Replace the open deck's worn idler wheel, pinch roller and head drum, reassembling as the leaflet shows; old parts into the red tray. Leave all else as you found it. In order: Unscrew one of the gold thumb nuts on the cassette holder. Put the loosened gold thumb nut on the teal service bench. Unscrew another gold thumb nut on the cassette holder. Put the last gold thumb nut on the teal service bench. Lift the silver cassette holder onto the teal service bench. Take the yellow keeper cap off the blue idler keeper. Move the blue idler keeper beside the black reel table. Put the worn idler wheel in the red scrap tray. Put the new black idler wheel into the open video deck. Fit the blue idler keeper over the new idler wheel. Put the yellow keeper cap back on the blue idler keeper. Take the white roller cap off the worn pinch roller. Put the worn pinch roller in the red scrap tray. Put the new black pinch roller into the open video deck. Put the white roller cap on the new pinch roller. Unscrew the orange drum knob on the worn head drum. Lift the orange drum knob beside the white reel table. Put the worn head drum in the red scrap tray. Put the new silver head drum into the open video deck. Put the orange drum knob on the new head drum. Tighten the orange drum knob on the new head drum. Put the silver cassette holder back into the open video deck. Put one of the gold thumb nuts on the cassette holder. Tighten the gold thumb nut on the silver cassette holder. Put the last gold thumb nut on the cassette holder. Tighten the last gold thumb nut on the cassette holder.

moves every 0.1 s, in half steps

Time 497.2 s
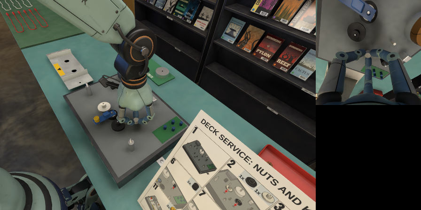C548 R489602327500600500577500564013t500484646i512507645m488507645e436482288

R500472500
R502470502
R509474509
R517480515
R523492518
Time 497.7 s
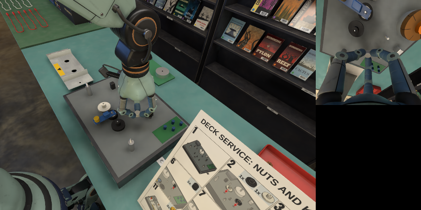C548 R491595329500600500577500563013t500484646i512507645m488507645e434482287

R528498522
R528500522
R525500520
R521500517
R517500515
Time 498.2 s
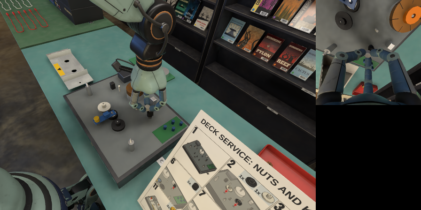C548 R498595334500600500577500563013t500484646i512507645m488507645e440484291

R511504509
R504510506
R502508502
R502506500
hold
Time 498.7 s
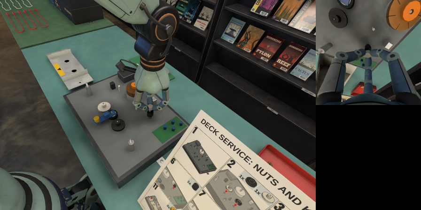C548 R500596336500600500577500563013t500484646i512507645m488507645e442485293

hold
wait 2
R498502500
hold
R498502500
R500504500
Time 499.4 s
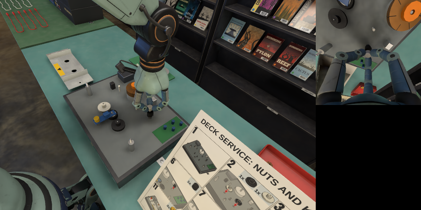C548 R500597336500600500577500563013t500484646i512507645m488507645e442485293

hold
R500504498
hold
R500502500
R500504502i498498499m504498498
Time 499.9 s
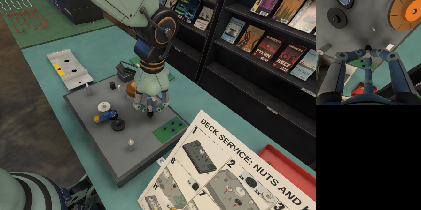C548 R500598336500600500577500563013t500484646i512507645m488506645e442485293

hold
R500504500
R500504500
R500504500i497499499
R500504500
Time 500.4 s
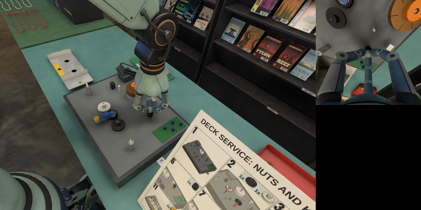C548 R500599336500600500577500563013t500484646i512507645m488506645e443485294

hold
R500504498t500501500i498499499m503499498
Ri499499500m502499499
R500500500i498499499
hold
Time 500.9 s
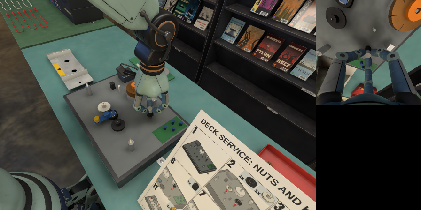C548 R500599335500600500577500563013t500484646i512507645m489507645e443485294

Ri497498499
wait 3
Ri498499499
Rt500501500i499499500m501500500
Rt500499500i501500500m499500500
Rt500497500i502501500m498501500
Rt500497500i503502500m497502500
Rm498501500
Ri503502500m497502500
Rt500499500m497502501
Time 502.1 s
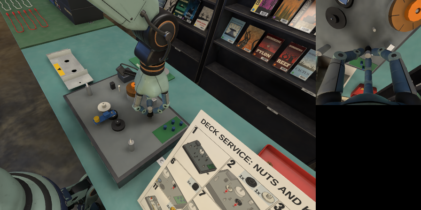C548 R500599335500600500577500563021t500481646i516509646m485508645e443485294

Ri502501500
Ri501501501
Ri501501501m499501501
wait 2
R500492500
R500484500
R498478500
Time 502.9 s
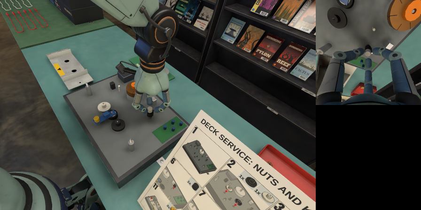C548 R500597335500600500577500563025t500480646i518510647m483510647e442485293

R498478500
R498486500
hold
hold
Rt500504500i496498500m504497500
hold
